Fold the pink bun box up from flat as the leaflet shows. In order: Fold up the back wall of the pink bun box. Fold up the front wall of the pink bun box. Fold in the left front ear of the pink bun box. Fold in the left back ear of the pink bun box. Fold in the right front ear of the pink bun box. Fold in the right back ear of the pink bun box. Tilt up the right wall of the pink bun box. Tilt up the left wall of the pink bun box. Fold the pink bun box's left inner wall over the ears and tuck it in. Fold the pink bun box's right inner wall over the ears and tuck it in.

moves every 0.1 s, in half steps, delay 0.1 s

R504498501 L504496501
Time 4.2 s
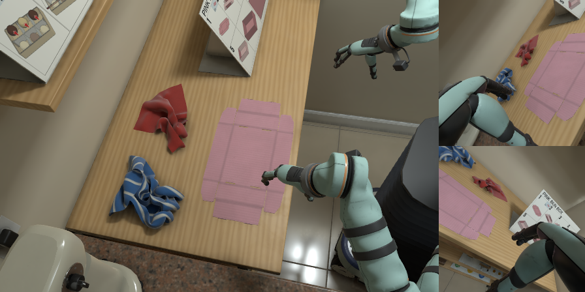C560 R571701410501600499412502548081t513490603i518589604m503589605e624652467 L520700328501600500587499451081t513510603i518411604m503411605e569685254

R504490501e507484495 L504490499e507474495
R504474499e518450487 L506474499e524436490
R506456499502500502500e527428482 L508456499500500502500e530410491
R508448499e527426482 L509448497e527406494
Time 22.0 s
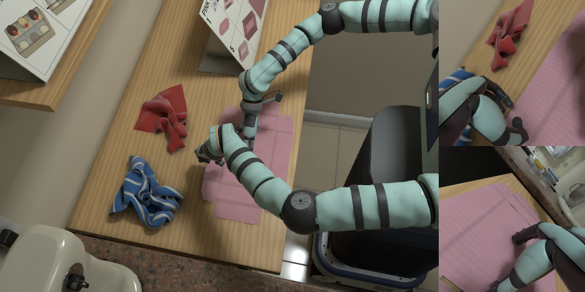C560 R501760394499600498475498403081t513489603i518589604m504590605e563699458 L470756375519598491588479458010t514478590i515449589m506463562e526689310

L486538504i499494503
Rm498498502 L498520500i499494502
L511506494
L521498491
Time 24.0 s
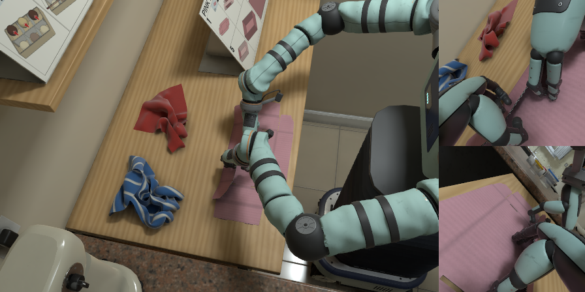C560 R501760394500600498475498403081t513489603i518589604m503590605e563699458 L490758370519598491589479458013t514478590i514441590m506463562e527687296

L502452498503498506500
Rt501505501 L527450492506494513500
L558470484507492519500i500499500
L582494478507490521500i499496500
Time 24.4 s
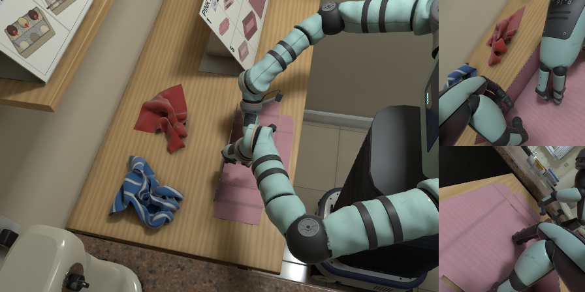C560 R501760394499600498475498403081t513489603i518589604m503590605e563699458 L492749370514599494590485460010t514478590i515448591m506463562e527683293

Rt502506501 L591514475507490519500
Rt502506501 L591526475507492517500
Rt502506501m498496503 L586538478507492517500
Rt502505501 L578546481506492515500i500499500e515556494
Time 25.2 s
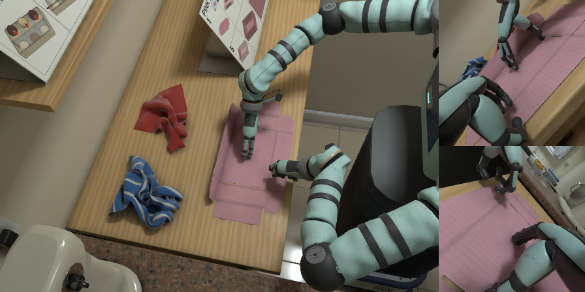C560 R502760394499600499475498403081t513492603i518589604m503590606e563699458 L523760363490599503595511470012t514478590i514443592m506463563e533698284

Rt501503501
hold
Rm498497501
hold
Rt501503500 L496500499
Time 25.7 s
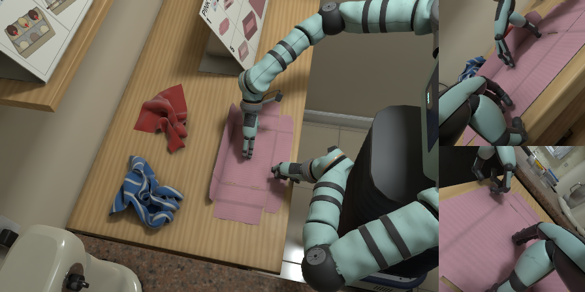C560 R501760393499600498475498403081t513491603i518589604m503589606e563699458 L524761362489599503595512470012t514478590i514443592m506463563e534700284

L494502499
hold
Rt501504501
Rt500504501
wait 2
L498502500500498500500
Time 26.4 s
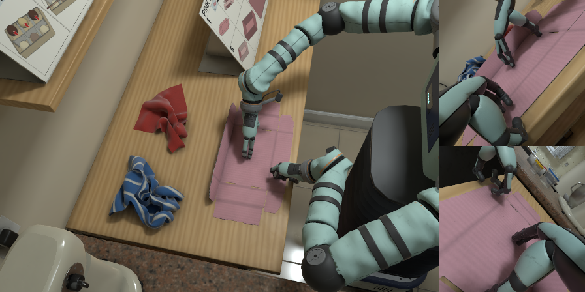C560 R501760393500600499475499403081t513491603i518589604m503590605e562699458 L523762362489599503595512470012t514478590i514443592m506463563e534700283

L496508501
L494510501
Rm499496502 L492506501
L490502501
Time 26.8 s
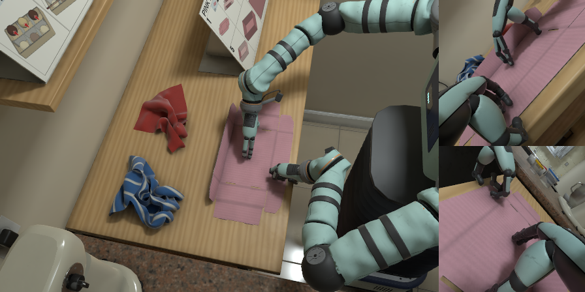C560 R501760393500600499475499403081t513491603i518589604m503590605e562699458 L523764362489599503595512471012t514478590i514443592m506463563e534701284

L486502502
L486502502
L482502503t501499500
L484500502
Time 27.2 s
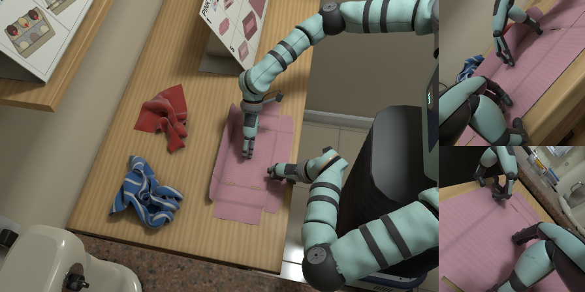C560 R502760393499600499475499403081t512491603i518589604m502590605e562699458 L521763363489599503595512471014t514480591i514443592m506463563e534700284

L488498502
Rm501496502 L490494501
L490490501t501496498e494486501
Rm501496502 L490484503t501495498
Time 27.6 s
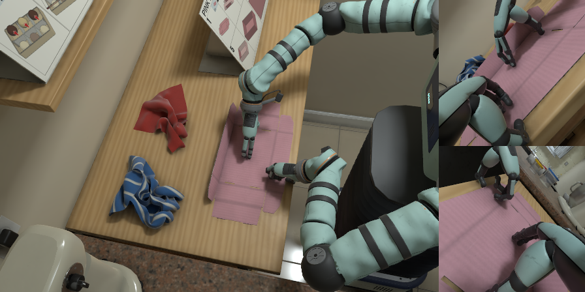C560 R501760393499600499474499403081t513491603i518589604m502590605e562699458 L520763363489599503595512471016t514481592i514443592m506463563e534699284

Rt501503501 L490480503t501494497
Rm502496502 L488476504t501493497
L484476504t501492496
L483478507t501491496
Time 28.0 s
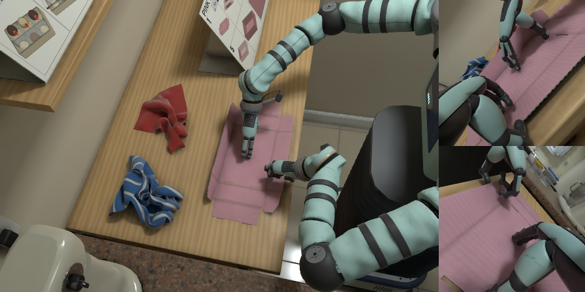C560 R501760393499600499474499403081t513491603i518589604m502590605e562699458 L519759363489599503595512471016t514482592i514443592m506463563e533696284

Rm503496502 L481478507t501491495
L475480508t502490495
L469482507t502490496
Rt502503500m504496502 L461486510t503491496
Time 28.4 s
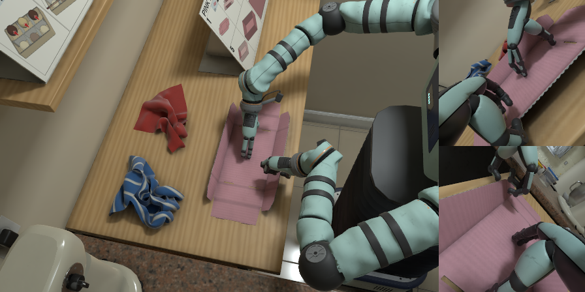C560 R501760393499600499474499404081t513491603i518589604m502590605e562699458 L516754364489599503595512470013t513479588i514443592m506463563e532693284

L455492512t502493498
Rm504496502 L453504513t502495500
L451512511t502498502e494494513
L457516510t502502505
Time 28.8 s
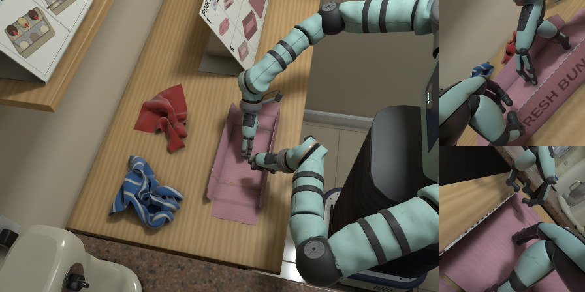C560 R501760394499600499474499404081t514492603i518589604m503590605e562699458 L506753366489599503595512471004t514470584i514443592m506463563e531690285

Rm503495502 L467520507t501505505
Rt500502501 L477524505t501507506
L482526505t500508506
L488520502t500509506
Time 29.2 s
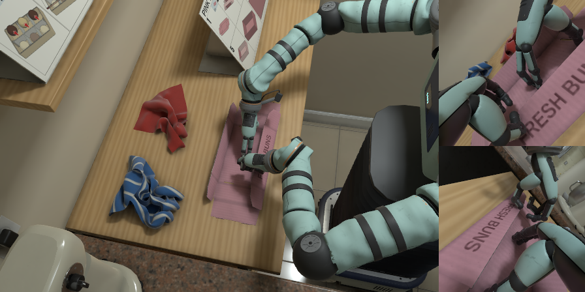C560 R501760394499600499474499404081t514491603i518589604m503590605e562699458 L499757368489599503595512471006t515472587i514443592m506463563e530691288

Rt499503500m503495502 L494516499t500509506
L496514499500500498500t500510507
L498510498t499511507
L507494495t499511507
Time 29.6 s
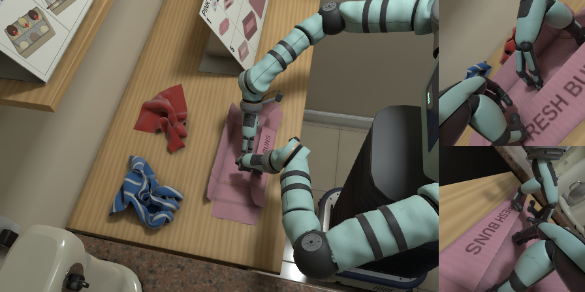C560 R501760394499600499474499404081t513492602i518589604m503591605e562699458 L498757368489599503595511471008t515474588i514443592m506463563e530692288

Rm504494502 L519474491t499512507
L528450486500498502500
L536436481501498504500t500505501i500498500e501464476
Rm503494502 L527440462503494510500t499508499i499492500e507464465
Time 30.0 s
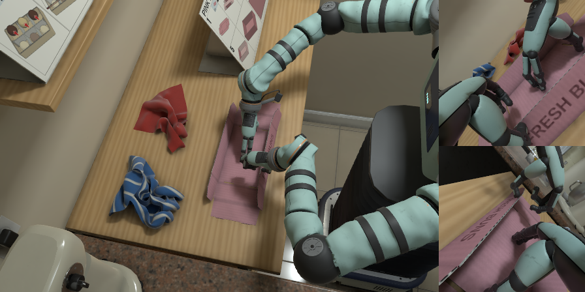C560 R501760394499600499474499404081t514492602i518589604m504590605e562699458 L503750366488599503595512471020t514486595i514443592m506463563e530689286

L512452440504486516500t499503497i499496500
Rt498503501 L504470427505484520500t499499496i499494500
Rm503493502 L501488423503482522500t498500497i499493500
L501504433503484518500t499506503i499488505
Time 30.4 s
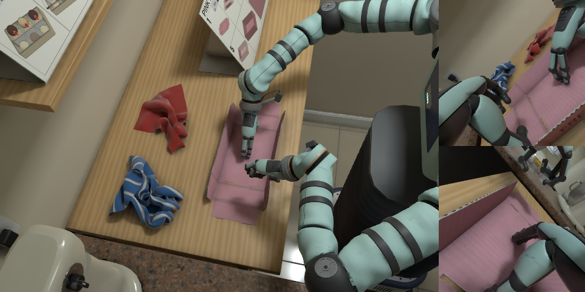C560 R501760394499600499473499404081t514491602i518589604m504590605e562699458 L505741353476597505595525481026t513489592i513437592m506463563e533684275

Rt498503500 L501516449502488514500t500511509i500485512
L502512471501494510500t501514512i500486512
Rt497504500 Lt500516508i500488507
Lt501511503i500494502
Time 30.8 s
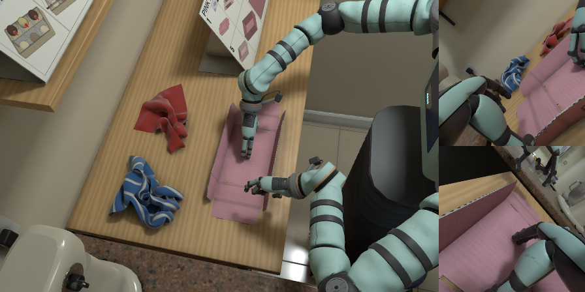C560 R501760394499600499473499404081t514491602i518589604m504590605e562699458 L505743344467594504593534488049t513502602i513418604m506463563e539687268

Lt500506500i500495499
hold
hold
hold
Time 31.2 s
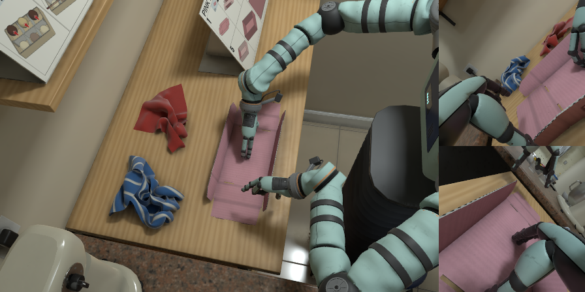C560 R501760394499600499473499404081t514492602i518589604m504590605e562699458 L505743344467594504593534488060t513510603i512412604m506463563e539687268

Rm502493502 L496514499e498502502
L492530497500502500500e498506502
L493530497
L492522499
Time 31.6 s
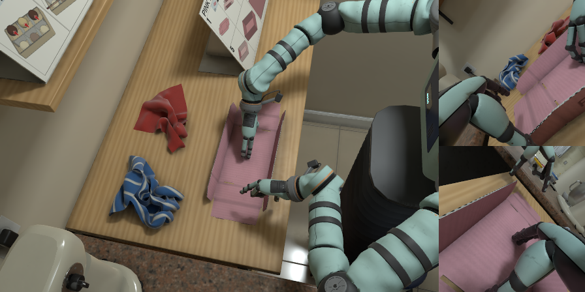C560 R501760394499600499473499404081t513492602i518589604m503590605e562699458 L504747343466594504593534487061t513510603i512411603m506463563e539688268

Rt497503501 L464508503
L433498512
L430492530e478488531
Rt497503500m503494502 L444490548e473494548
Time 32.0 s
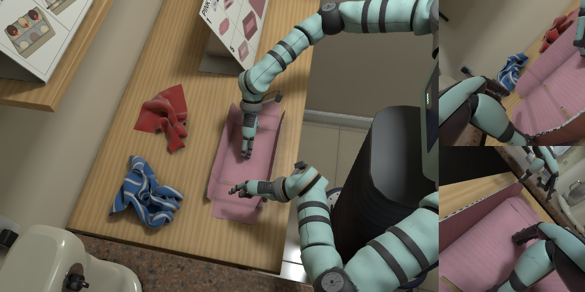C560 R501760393499600499473499404081t513491602i518589604m503589605e562699458 L494749345467594504593534487061t513510603i512411603m506463563e537688270

L471494567e472508559
L494498574e475520564
L518502566
L536506551
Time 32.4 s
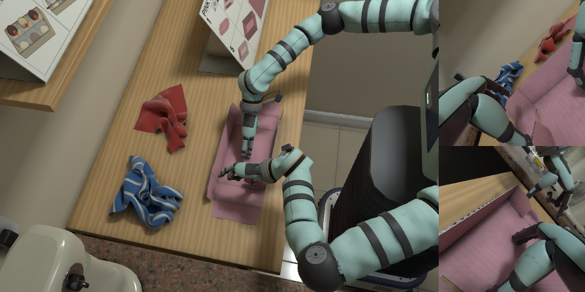C560 R501760393499600499473499404081t513491602i518589604m503590605e562699458 L489749359467594504593533487061t512510603i512411603m506463563e531689282

L541506534
L537504519
L523502507t501501500
L504496499
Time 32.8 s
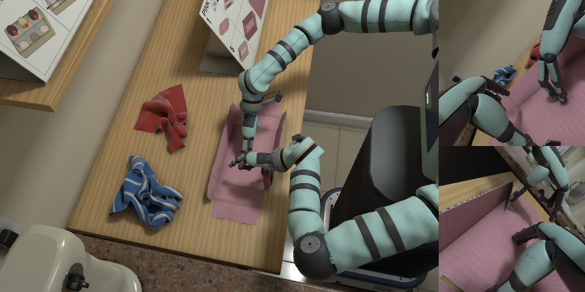C560 R501760394499600499473499404081t513492602i518589604m503590605e562699458 L497750366467594504593534487060t513510603i512411603m506463563e531695289

L478482487e496472488
L460466473
L464456463t499500500
Rm503493502 L472454460
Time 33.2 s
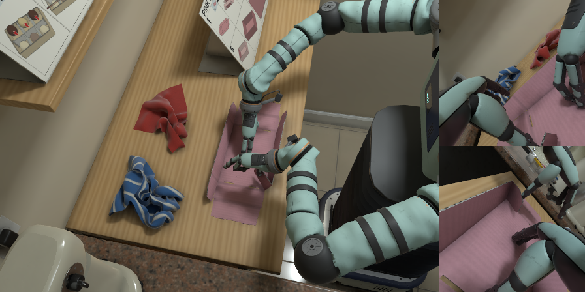C560 R501760394500600499473499404081t513492602i518589604m503590605e562699458 L492745362467594504593534487061t513511603i512411603m506463563e530691286

L450470473
L420486491500496498500e493478507
L405494501500492500500e488486526
L405496501500490500500e486494532
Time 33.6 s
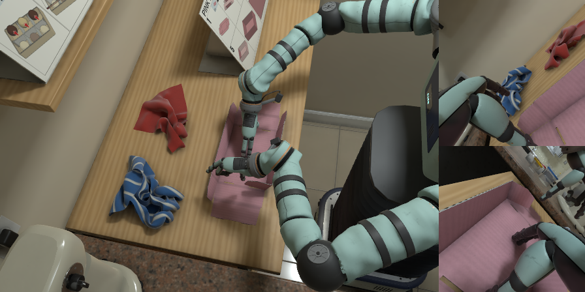C560 R501760393499600499473499404081t513491602i518589604m503590605e563699458 L479740357467594504594533489061t513511603i512411603m506463563e530684282

Rt498503501 L404496496500486500500e487498536
Rm503494503 L406498491500484502500e488504542
L409506487500478502500e489512552
L419518485500474502500e490520558
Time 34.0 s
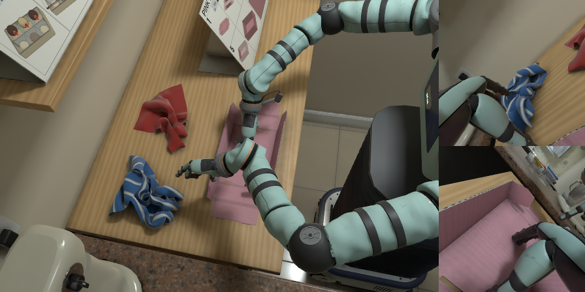C560 R501760393499600499473499404081t513491603i518589604m504589605e562699458 L458740355467594500594533500061t513511603i512411603m506463563e528683290

L452532491500482502500
L485540496
Rm503494502 L500536498
L508526497
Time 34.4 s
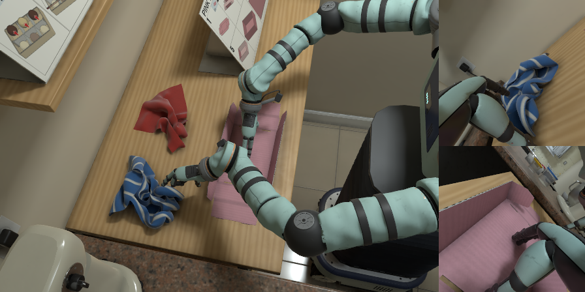C560 R501760394499600499473499404081t513492603i518589604m504590606e562699458 L449747353467594497594533510061t513511603i512411603m506463563e527688298

L534510485
L562498479500504500500
L574492495500514500500e509488452
L570492524500520500500e504488473
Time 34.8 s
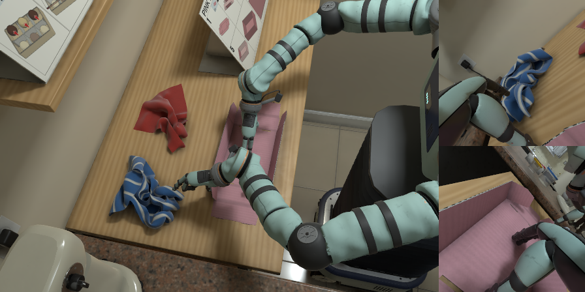C560 R501760393499600499473499404081t513492603i518589604m504590606e562699458 L459749351466594498594534507061t512510603i512411603m506463563e528690292

Rm503494501 L558496552500524498500e498498502
L540500571500524498500e494504525
L515502577500520498500t501501500
Rm503495502 L496506569500516498500
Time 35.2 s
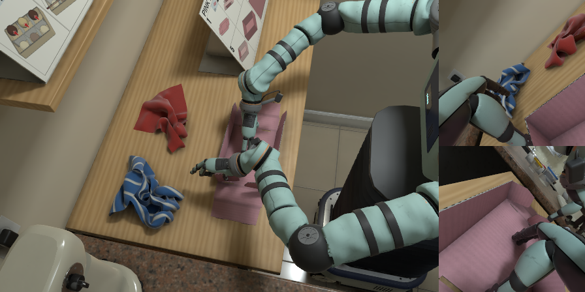C560 R501760393499600499473499404081t513492603i518589604m504589605e562699458 L469748363466594503594534491061t512510603i512411603m506463563e528689291

L483506553500510500500
L477504534t502500500
L484500516
L496494501
